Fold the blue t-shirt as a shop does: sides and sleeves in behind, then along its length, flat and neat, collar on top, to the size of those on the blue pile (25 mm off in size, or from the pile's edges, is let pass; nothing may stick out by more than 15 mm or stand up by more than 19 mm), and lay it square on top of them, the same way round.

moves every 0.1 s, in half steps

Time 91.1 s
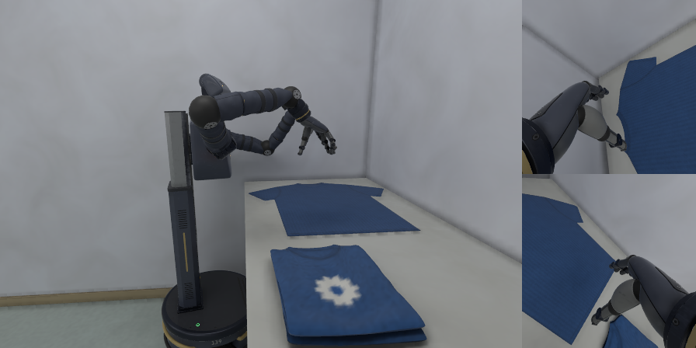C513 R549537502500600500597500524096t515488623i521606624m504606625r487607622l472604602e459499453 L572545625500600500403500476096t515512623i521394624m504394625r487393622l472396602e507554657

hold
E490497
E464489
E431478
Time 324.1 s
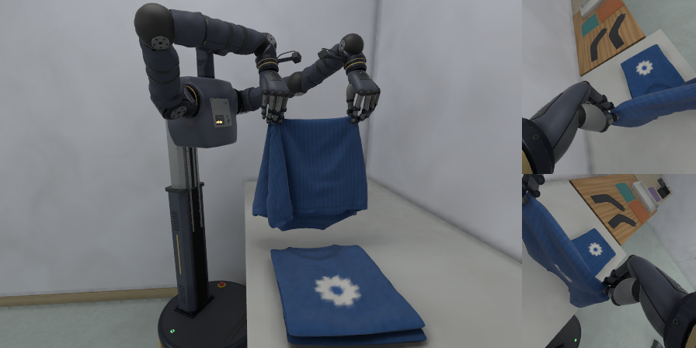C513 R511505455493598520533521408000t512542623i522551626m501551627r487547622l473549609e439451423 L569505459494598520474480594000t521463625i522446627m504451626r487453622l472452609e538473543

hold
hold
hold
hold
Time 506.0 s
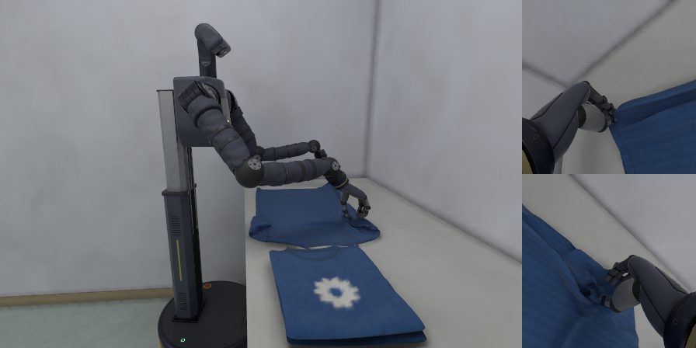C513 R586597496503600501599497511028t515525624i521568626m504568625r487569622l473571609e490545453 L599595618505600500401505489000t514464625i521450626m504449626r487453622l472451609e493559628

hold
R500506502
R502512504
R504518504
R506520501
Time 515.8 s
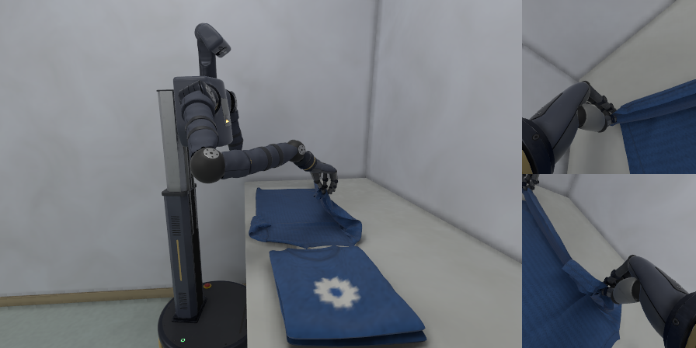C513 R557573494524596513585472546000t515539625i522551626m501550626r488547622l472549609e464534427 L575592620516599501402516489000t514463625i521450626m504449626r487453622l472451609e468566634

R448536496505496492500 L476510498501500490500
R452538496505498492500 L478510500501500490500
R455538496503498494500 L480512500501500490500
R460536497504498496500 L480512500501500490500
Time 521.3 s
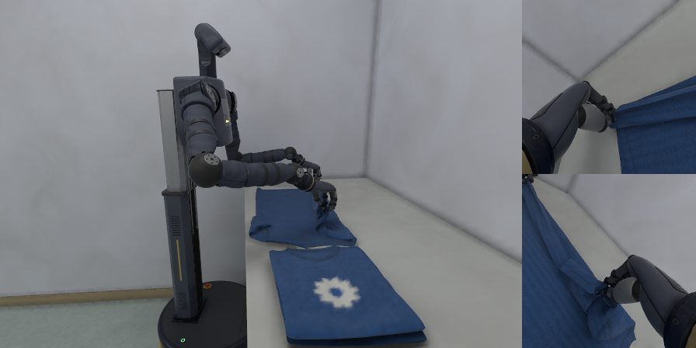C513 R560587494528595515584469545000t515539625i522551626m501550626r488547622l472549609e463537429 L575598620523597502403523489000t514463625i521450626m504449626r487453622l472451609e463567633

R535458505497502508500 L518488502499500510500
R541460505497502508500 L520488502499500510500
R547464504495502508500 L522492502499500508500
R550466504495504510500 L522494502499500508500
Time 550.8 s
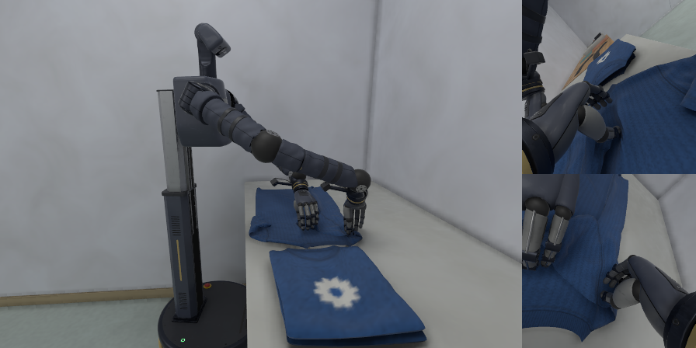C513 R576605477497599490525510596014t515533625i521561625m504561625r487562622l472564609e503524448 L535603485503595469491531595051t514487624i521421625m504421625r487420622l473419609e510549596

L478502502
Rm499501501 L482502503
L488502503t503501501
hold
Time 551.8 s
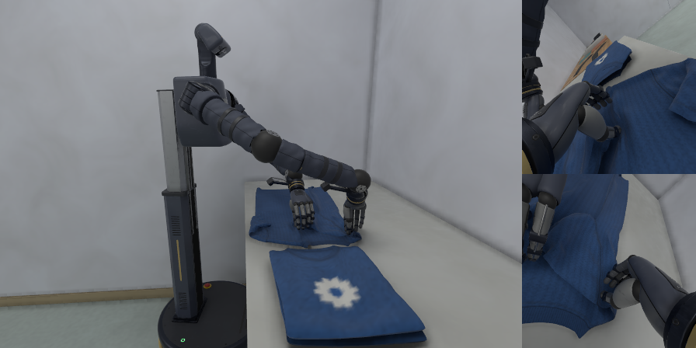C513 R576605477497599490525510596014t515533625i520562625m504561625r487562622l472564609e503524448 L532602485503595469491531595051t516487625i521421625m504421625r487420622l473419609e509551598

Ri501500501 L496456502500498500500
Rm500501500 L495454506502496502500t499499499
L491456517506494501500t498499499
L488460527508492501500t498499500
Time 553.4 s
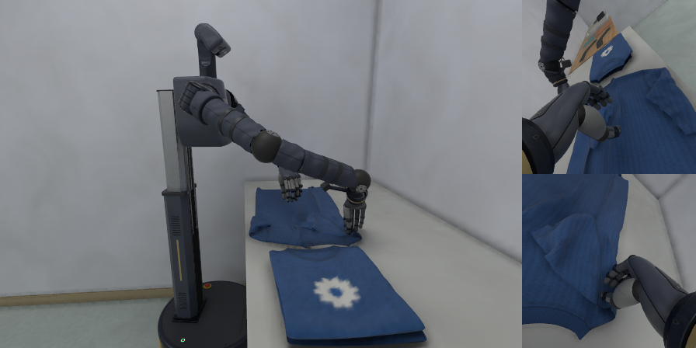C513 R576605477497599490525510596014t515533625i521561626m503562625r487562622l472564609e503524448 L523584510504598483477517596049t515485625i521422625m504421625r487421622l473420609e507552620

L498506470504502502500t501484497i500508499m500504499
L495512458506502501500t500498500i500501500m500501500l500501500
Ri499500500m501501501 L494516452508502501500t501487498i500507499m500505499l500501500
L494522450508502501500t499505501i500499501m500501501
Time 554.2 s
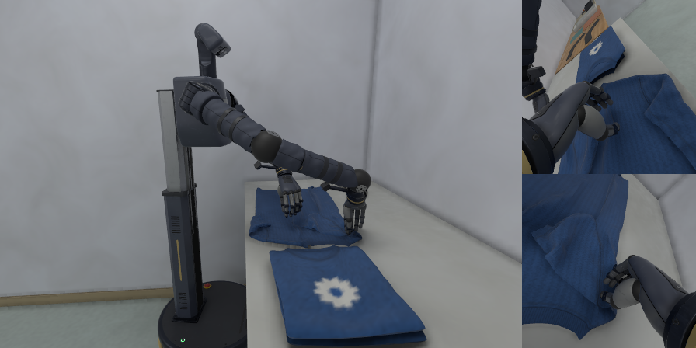C513 R576605477497599490525510596014t515533625i520561626m504562626r487562622l472564609e503524448 L521593492501600494479506598040t515480624i521426625m504425626r487425622l473423609e508552598

Rm499500500 L499536468506502501500e507488459
Ri500501500 L500540474e514482473
L502540480e514484479
L503538486e511486485
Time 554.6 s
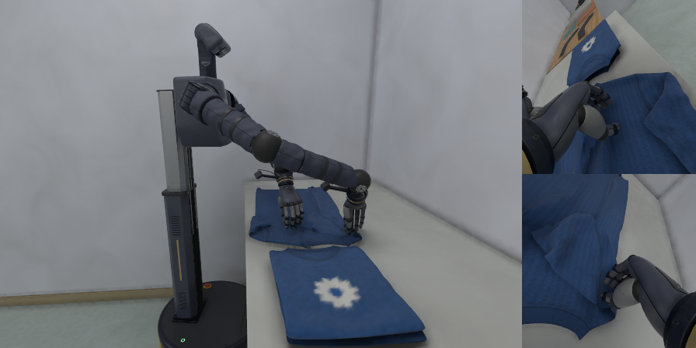C513 R576605477497599490525510596014t515533625i521561625m504561625r487562622l472564609e503525448 L521602486500600497480503598040t515480624i521426626m504425626r487425622l473423609e510549591

Rm500501500 L501532490e503494488
Ri500501500 L500520496
Rm501501500 L500508500
hold
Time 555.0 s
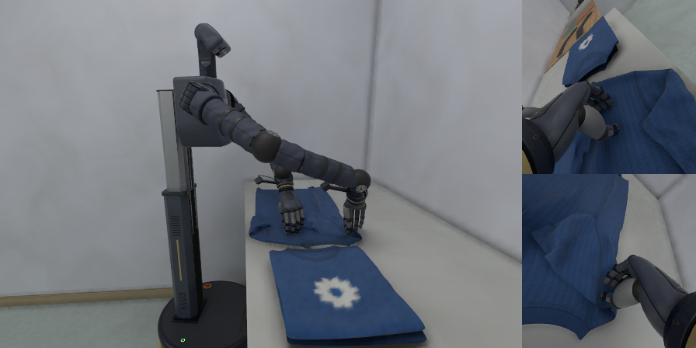C513 R576605477497599490525511596014t515533625i521561625m504562625r487562622l472564609e503524448 L521606485500600497480504598041t514481624i521426625m504425626r487425622l473423609e510548589

hold
L496504500t501500501
L490504499
L484504499
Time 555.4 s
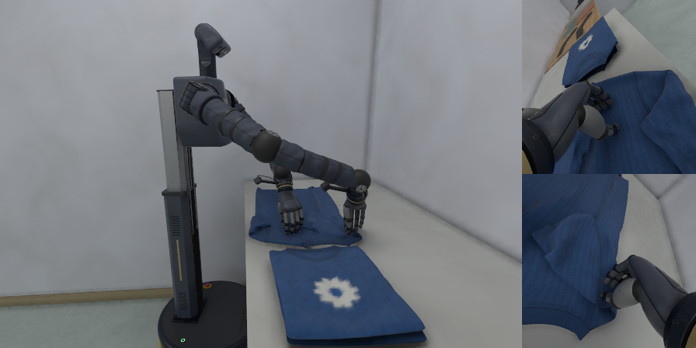C513 R576605477497599490525511596014t515533625i521561625m504561625r487562622l472564609e503525448 L520606484501600497480503598040t513481625i521426625m504425626r487425622l473423609e510548589

L480506500t502500500
L478506500t503500500
Rm499500501 L480506498
L482504499
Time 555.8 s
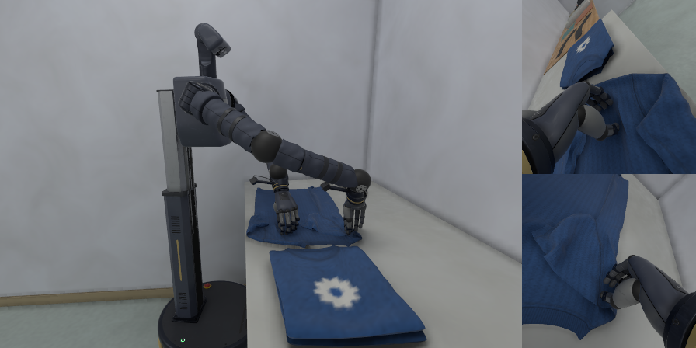C513 R576605477497599490525511596014t515533625i521561625m504561625r487562622l472564609e503525448 L516606484501600497480503598040t514480624i521426625m504425626r487425622l473423609e508550589

L484504499t504501500
Rm500501500
hold
hold
hold
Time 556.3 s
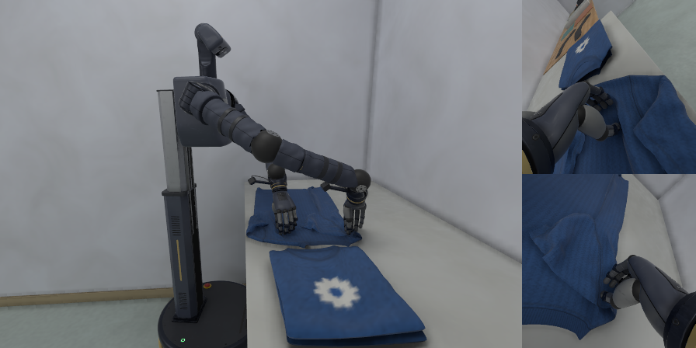C513 R576605477497599490525511596014t515533625i521561625m504561625r487562622l472564609e503525448 L515606484501600497480503598040t515480624i521426625m504425626r487425622l473423609e508550589

Ri501500501 L496490502t501496501i500505500m500506500r500506500l500505500
L496474502500502500500t501496500
L498462502500504500500t500495500i500506500m500506500r500505500l500505500
Ri500501500 L498460502500506500500t500493498i500504499m500502499r500506500l500506500
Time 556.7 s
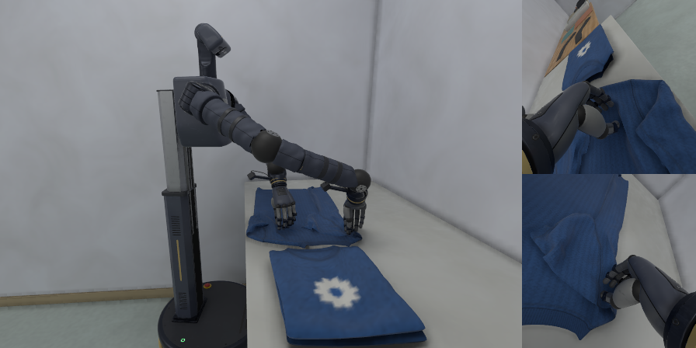C513 R576605477497599490525510596014t515533625i522561626m504561625r487562622l472564609e503524448 L514600484501600497482503598029t516476624i521432625m504432626r487432622l473429609e509549590

L497466506500506500500t501479494i499510497m500505498l500506500
L493474509500508500500t500497500i500502500m500502500l500503500
L483480517498510500500t500492498i500505499m500504499r500497500l500498500
L472484524498512500500t499510503i500495502m500498501
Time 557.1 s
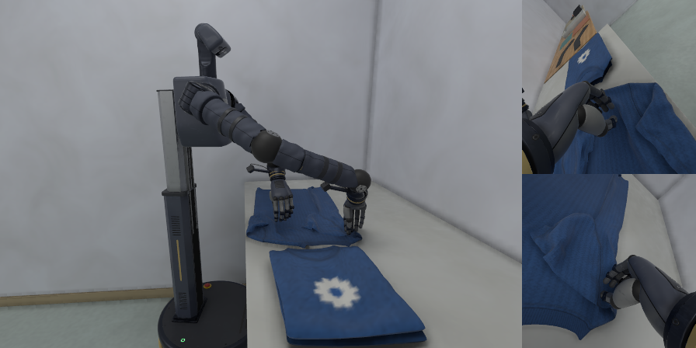C513 R576605477497599490525510596014t515533625i521561626m504561625r487562622l472564609e503524448 L512594487501600496488504599013t516465622i521438624m504436624r487434622l472432609e512548592

Ri499501500 L464490531498512500500i500496501e509498531
L460492531500512500500e505500532
L462496531500510502500e498504528
Rm501501500 L466498527500506502500e496506526
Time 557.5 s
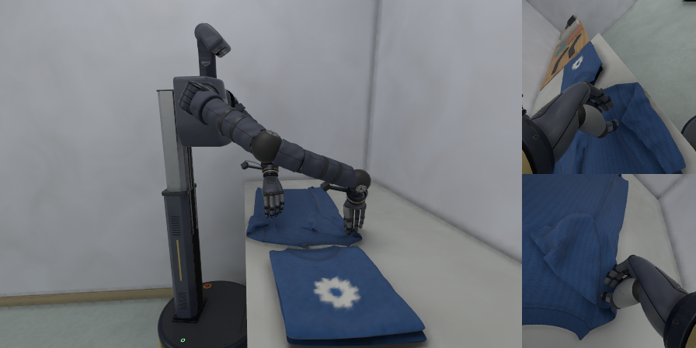C513 R576605477497599490525510596014t515533625i521561625m504562625r487562622l472564609e503524448 L504593494500600495496505600026t515473624i521433625m504433625r487432622l472431609e512548599

L481500516500504500500
L494500504500502500500
Ri501501500m500500501 L500500500
hold
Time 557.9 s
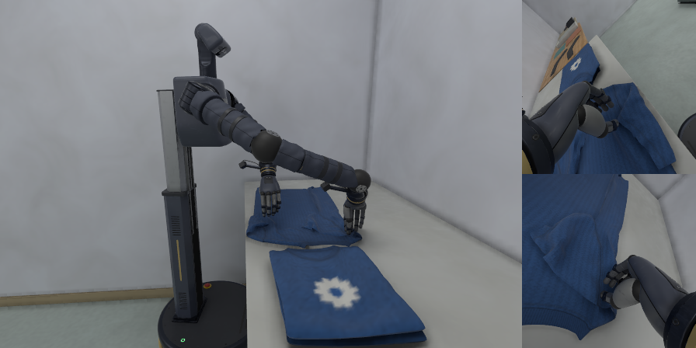C513 R576605477497599490525510596014t515533625i521561625m505562625r487562622l472564609e503524448 L502593495500600495497505600026t515473624i521433625m504433625r487432622l472431609e512548601

L500502500t500501500i500499500m500499500r500499500l500499500
Rm499501500 L494506500
L488512501t500501500i500499500l500499500
L486520499502500500500
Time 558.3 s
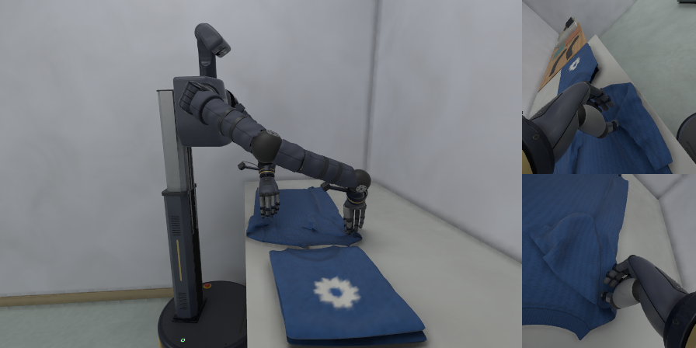C513 R576605477497599490525511596014t515533625i521561625m504561625r487562622l472564609e503524448 L500595495500600495497505600027t515474624i521432625m504432625r487431622l472430609e511549601

L486524499
L488526501502500500500
L490528501
Ri499500501 L494528500
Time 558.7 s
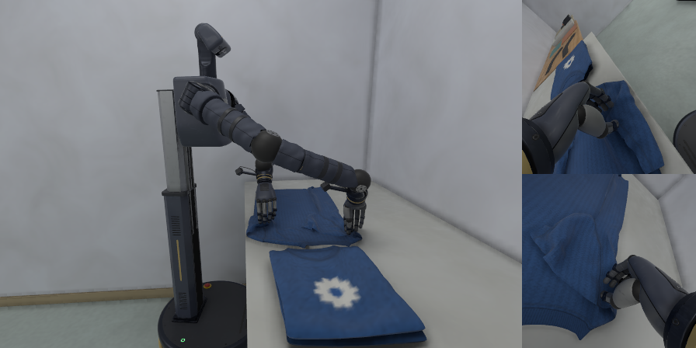C513 R576605477497599490525510596014t515533625i521562625m504562625r487562622l472564609e503524448 L498600495500600496497504600028t515474624i521432625m504432625r487431622l472430609e509551600

L498526500
L502524500
Rm500500501 L502520500
Ri500501500 L500512500
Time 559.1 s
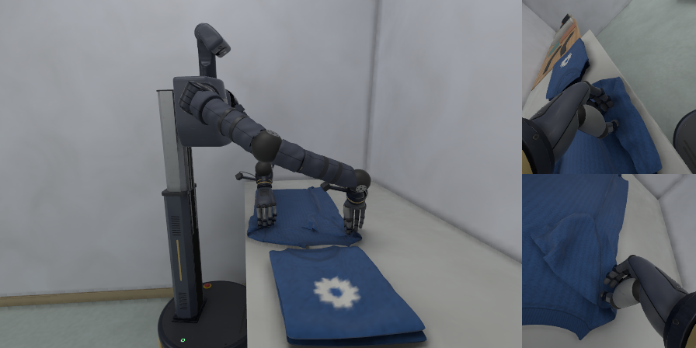C513 R576605477497599490525510596014t515533625i520561626m504561626r487562622l472564609e503524448 L498605495500600496497504600028t515474624i521432625m504432625r487431622l472429609e507553600

hold
L500502502
Ri501501500
Lt500496500i500504500m500504500r500505500l500504500
Rm501501500 Lt500495500i500505500m500505500r500506500l500505500
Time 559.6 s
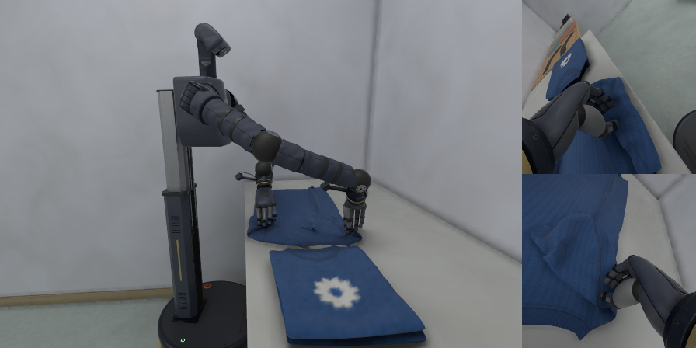C513 R576605477497599490525510596014t515533625i521561626m504561626r487562622l472564609e503524448 L498605495500600496497504600024t515473624i521434625m504434625r487434622l472432609e507553600

Ri500501500 Li500505500m500505500r500506500l500505500
Lt500495500i500506500m500505500r500506500l500505500
Rm500501500 Li500506500m500505500r500506500l500505500
Ri500501500 Lt500495500i500506500m500505500r500506500l500505500
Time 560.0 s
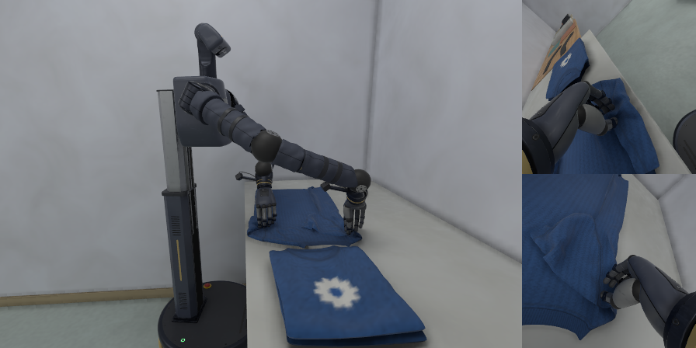C513 R576605477497599490525510596014t515533625i521561625m505561625r487562622l472564609e503524448 L498605495500600496497504600014t515469625i521440626m504440626r487441622l472438609e507553600

Rm499501500 Lt500495500i500507500m500505500r500506499l500505500
Lt500494500i500507500m500505500r500506499l500505500
Lt500494500i500508499m500506500r500506500l500505500
Lt500493499i500509498m500506499r500505500l500505500
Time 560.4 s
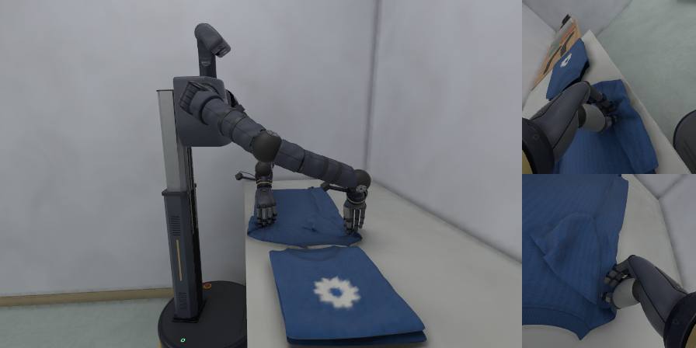C513 R576605477497599490525511596014t515533625i521561625m504562625r487562622l472564609e503524448 L498605495500600496497504600004t514465625i521446626m504446626r487449622l472445609e507553600

Lt500492499i500508498m500506499r500505500l501505500
Lt501496499i500503499m500506499l501505500
Lt501488496i499507497m500503498
Lt503473490i498515494m501508496
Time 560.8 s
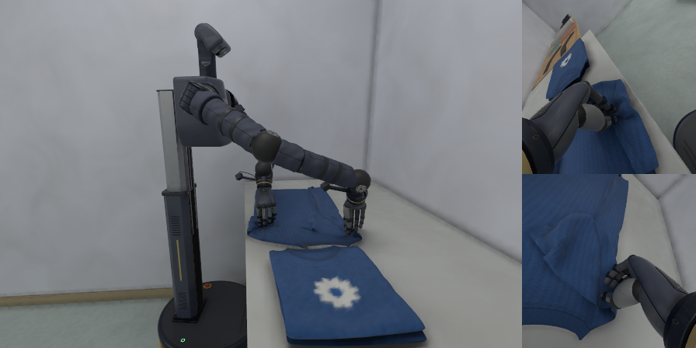C513 R576605477497599490525510596014t515533625i521561625m504562625r487562622l472564609e503524448 L498605495500600496497504600001t514465625i521450626m504448626r487453622l473450609e507553600

Lt505460481i497520491m501511494l500501500
Lt506457477i497522489m501512493
hold
hold
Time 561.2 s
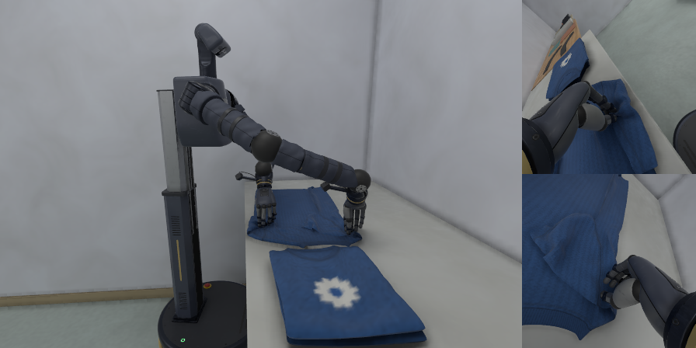C513 R576605477497599490525511596014t515533625i521561625m504562625r487562622l472564609e503524448 L498605495500600496497504600000t515462625i522449626m507448626r487453622l473451609e507553600

Lt505459478
hold
hold
Rm501500501
hold
hold
Ri500500501
L500502500
Rm499501500
hold
Ri500501500
hold
Ri500501499
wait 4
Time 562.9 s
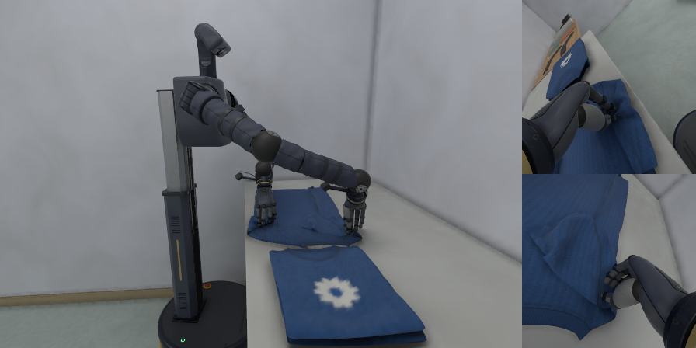C513 R576605477497599490525511596014t515533625i521561625m504561625r487562622l472564609e503524448 L498605495500600496497504600000t515462625i522448626m508448626r487453622l473451609e507553600

Ri500501501 L498494500
L496482498
L496472498m497513493
L496468496
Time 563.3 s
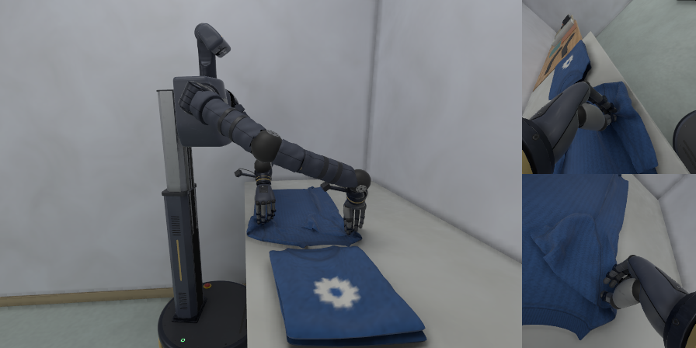C513 R576605477497599490525510596014t515533625i521561626m504561625r487562622l472564609e503524448 L497601495500600496497504600000t514461625i522448626m503448626r487453622l473451609e508552600

L496466496
L494466497
L494470499i496524488
L496476498
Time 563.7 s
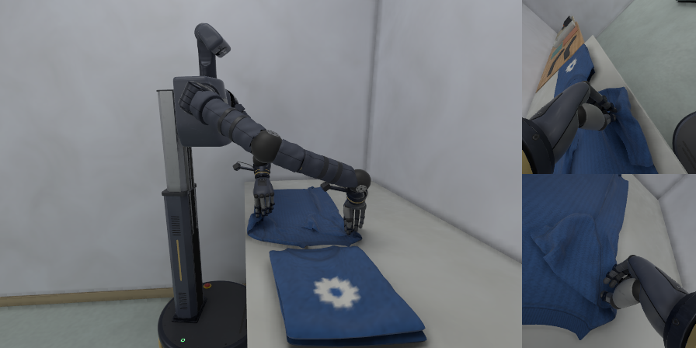C513 R576605477497599490525510596014t515533625i521561626m504561625r487562622l472564609e503524448 L496594494500600496497504600000t514460625i522448626m501449626r487453622l473451609e509551599

L498486498
hold
Rm501501500
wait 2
L500498500
L492490499
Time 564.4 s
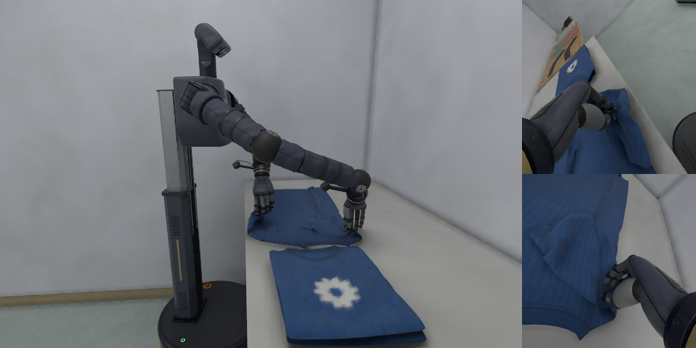C513 R576605477497599490525510596014t515533625i521561626m505562625r487562622l472564609e503524448 L496593494500600496497504600000t514460625i522448626m501449626r487453622l473451609e509551599

Rm499501501 L484480497
L476474496
L469472495
L463476495
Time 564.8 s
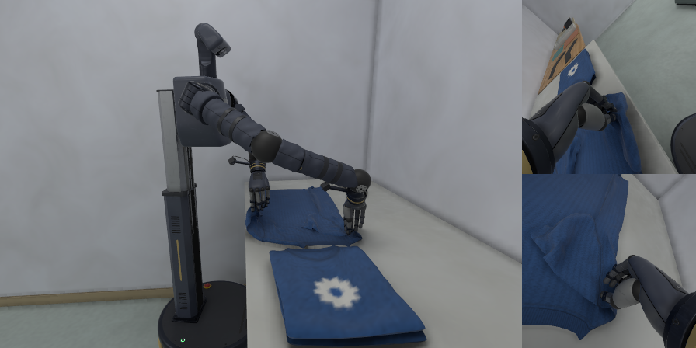C513 R576605477497599490525510596014t515533625i521561626m504562625r487562622l472564609e503524448 L491588493500600496497504600000t514460625i522448626m501449626r487453622l473451609e509551597

L461482493e495502482
L457490494e492504481
L457498494
Ri500500499 L457500494498500500500
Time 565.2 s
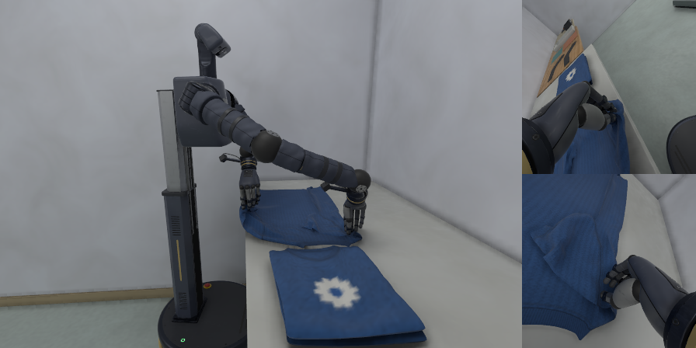C513 R576605477497599490525510596014t515533625i521561626m504562625r487562622l472564609e503525448 L482586492500600496497504600000t514460625i522448626m501449626r487453622l473451609e507552593

L459498491
L463500493e469520491
Ri500500501m500501500 L469500495t507461479e459528493
L482500498e472520498
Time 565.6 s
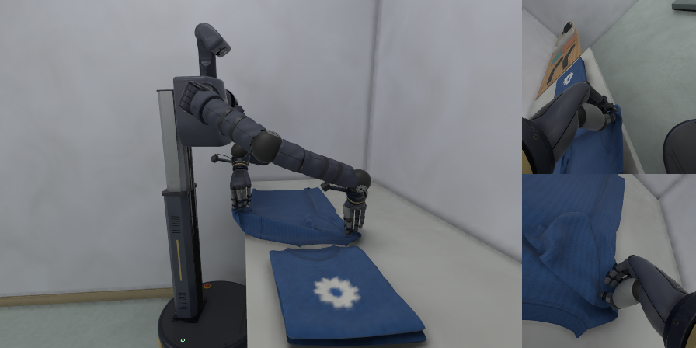C513 R576605477497599490525511596014t515533625i521561625m504561625r487562622l472564609e503524448 L475585491500600495497505600000t513460624i522449626m501449626r487453622l473451609e500557591

hold
hold
Ri500501500
hold
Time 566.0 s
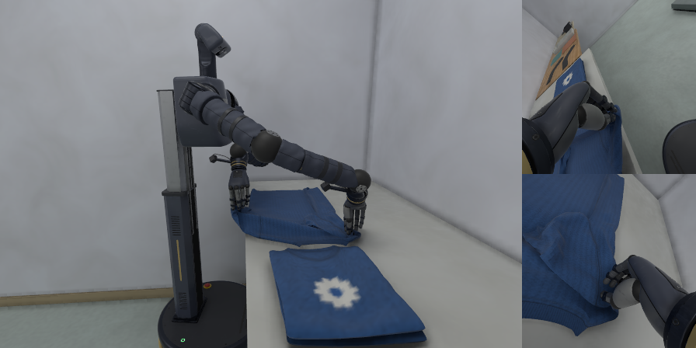C513 R576605477497599490525510596014t515533625i521561625m504562625r487562622l472564609e503524448 L474586491500600495497505600000t513460625i522449626m501449626r487453622l473451609e499557591

hold
Rm500500501
L502500500
L512498501498500500500
L526498502
Rm500501500 L536496503498500500500
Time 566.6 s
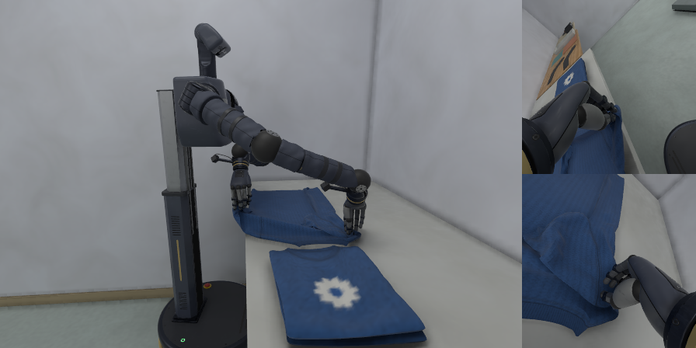C513 R576605477497599490525510596014t515533625i521561625m504561626r487562622l472564609e503524448 L475585491500600494497506600000t513460625i522449626m501449626r487453622l473451609e500557592

L542494502
L545490504496498500500
L547482504494498500500
L547470504492496501500
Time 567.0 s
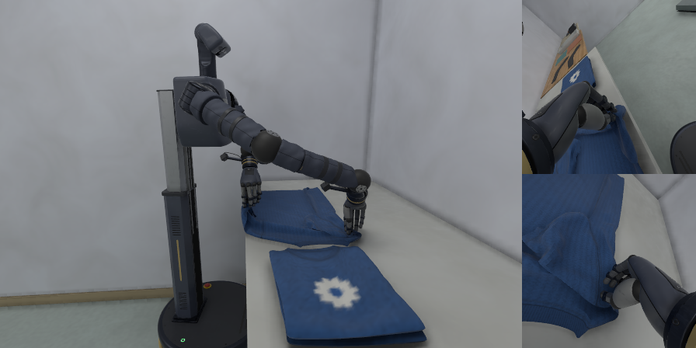C513 R576605477497599490525510596014t515533625i521561625m504561625r487562622l472564609e503524448 L485583491500600492497508600000t513460625i522449626m501449626r487453622l473451609e504555595

Ri500502501 L547462504492496499500
L547462504492496499500
L548468504492496499500
Ri500501500 L552474504494496500500
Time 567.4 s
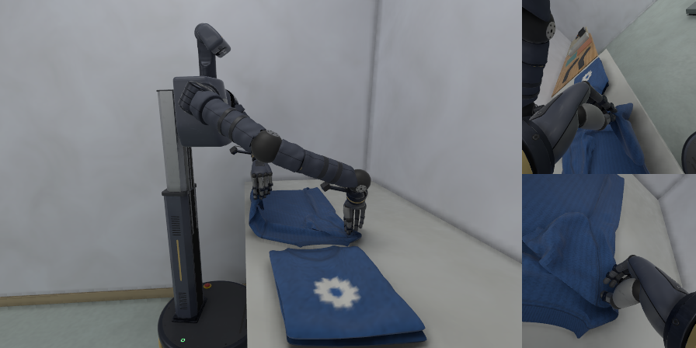C513 R576605477497599490525510596014t515533625i521561626m504562625r487562622l472564609e503524448 L496575492501599485494515599000t513460625i522449626m501449626r487453622l473451609e508552599

L550478504494496500500
L548484504494496499500
L544488502494498499500
L538492503496498500500
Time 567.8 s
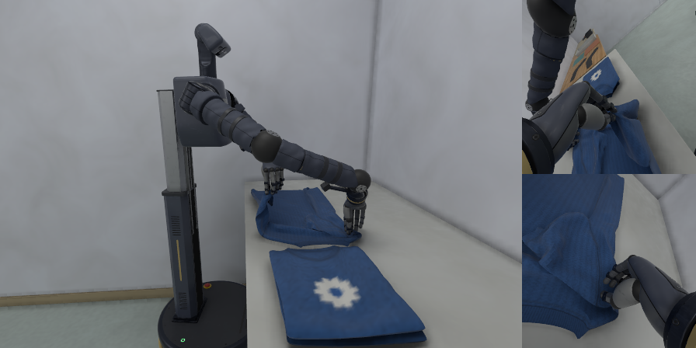C513 R576605477497599490525510596014t515533625i521561625m504562625r487562622l472564609e503524448 L505572492501598482491518598000t513460625i522449626m501449626r487453622l473451609e512549602

L534494501496498500500
L520498502
L508498501
hold
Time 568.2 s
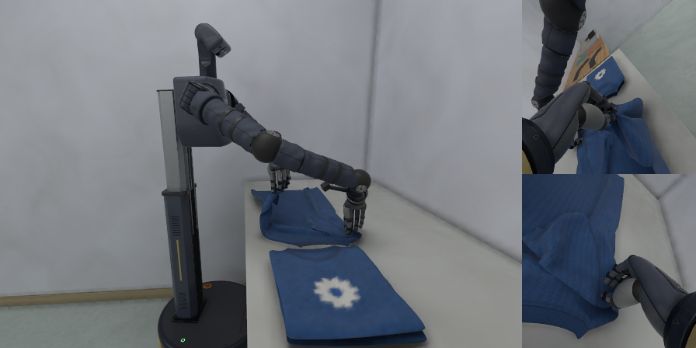C513 R576605477497599490525510596014t515533625i521561625m504561625r487562622l472564609e503524448 L511571493502598480491520597000t513460625i522449626m501449626r487453622l473451609e513548604

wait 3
Ri500502500
hold
R500500500
R500488500 L510500501
R500474500 L522502502498498500500
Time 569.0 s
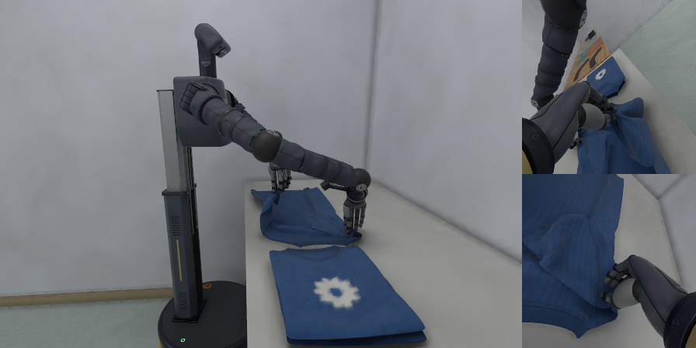C513 R576603477497599490525511596015t515533625i521563625m504562626r487562622l472564609e503524447 L512570493502598479490521597000t513460625i522449626m501449626r487453622l473451609e513548604

R500462500i500499500m500499500 L534506503
R500456500m500499500 L541508505500498500500
R500458498 L545508504498496500500
R500464496502502500500 L549512506
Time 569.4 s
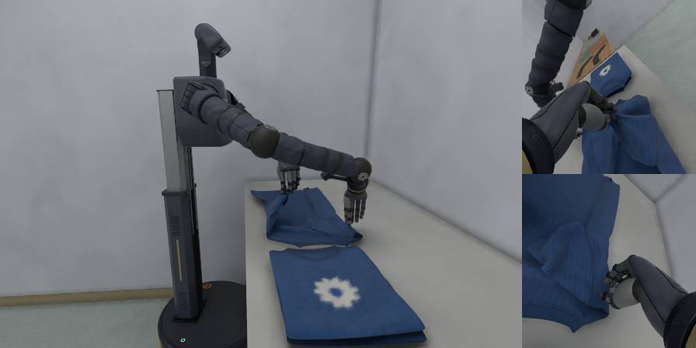C513 R576594477498599490525511596014t515533625i521562625m504561626r487562622l472564609e502520443 L521572493502598478488522597000t513460625i522449626m501449626r487453622l473451609e515546605

R497468490504504500500e490480479 L551516506498496498500
R494468480506504500500 L551518506
R489470467506502500500 L551524506498496500500
R486470457506502498500 L551528506498496500500
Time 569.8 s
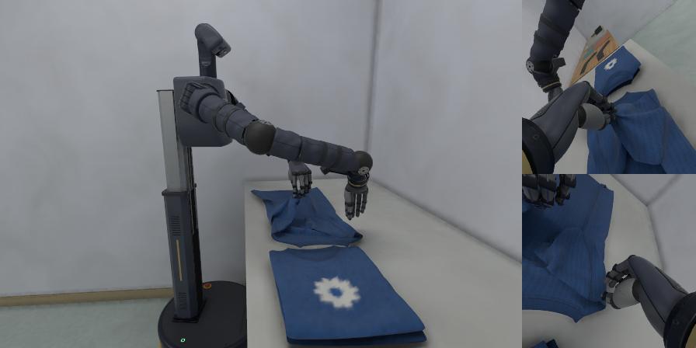C513 R575588472498600494527507596014t515533625i521562625m504561626r487562622l472564609e499517438 L533577495503597477486523596000t513460625i522449626m501449626r487453622l473451609e516545607

R484474449504504498500 L549534506498496498500
R481476441504504500500 L547536504498496498500
R479482436504502500500 L541538505e504496498
R480486431504502500500 L535538505498496500500e504496496
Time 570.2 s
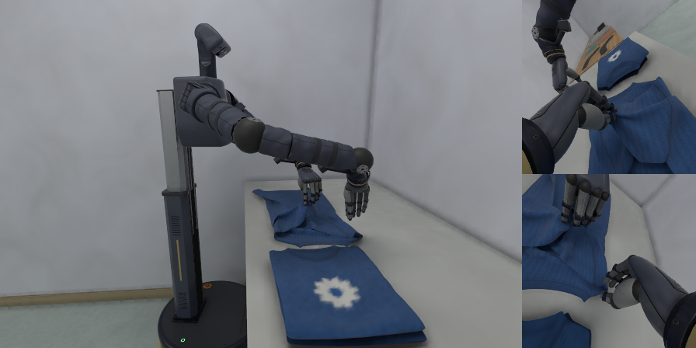C513 R571583461499600496529504595014t515533625i521562625m504561626r487562622l472564609e492515431 L541584495504597476484524596000t513460625i522449626m501449626r487453622l473451609e516544607

R478490434504502500500 L530536503e498502494
R481492435504502500500 L524536502500496500500e495506492
R481496439504502500500 L520532502500496498500
R484498447502502500500 L516528503500496500500
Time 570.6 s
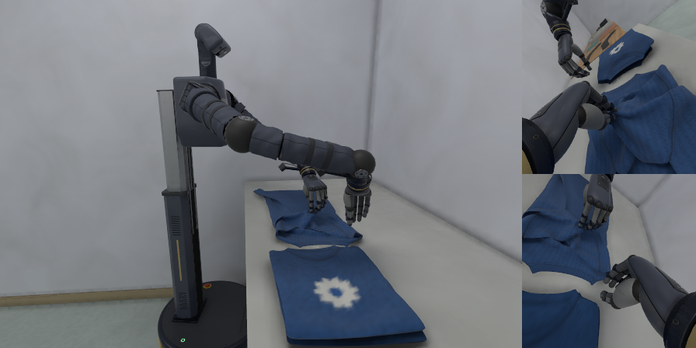C513 R567582447500600500531500595014t515533625i521562625m504561626r487562622l472564609e487514427 L547592496504597476481524595000t513460625i522449626m501449626r487453622l473451609e516545605

R489498469 L510516501
R495500488 L504506502
R500500500500500500500
hold
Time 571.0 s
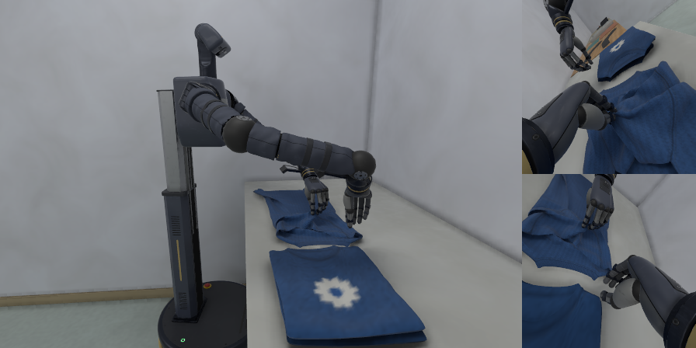C513 R565581443500600500531500595014t515533625i521562625m504561626r487562622l472564609e486513427 L548594496504597476480524595000t513460625i522449626m501449626r487453622l473451609e516545605

hold
hold
L510500499
L520500500502500500500
L526502502504500500500
